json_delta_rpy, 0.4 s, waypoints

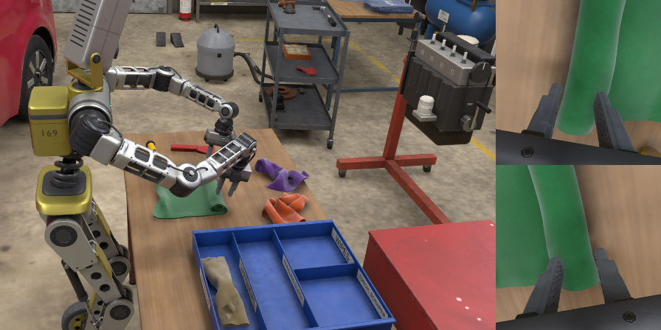R 484 -45 63, -26 14 -96, 96 -1 -26, 36. L 482 164 64, -26 -14 -95, -96 0 27, 36. Base. Camera 96 -1705 1130, 24 84 -49, 97 -23 7

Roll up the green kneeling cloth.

{"right": {"position": {"x": 3.4, "y": 0.1, "z": -31.5}, "rotation": {"roll": 0.0, "pitch": 3.2, "yaw": 0.1}}, "left": {"position": {"x": 0.9, "y": 1.2, "z": -31.6}, "rotation": {"roll": 0.0, "pitch": 3.2, "yaw": 0.0}}}
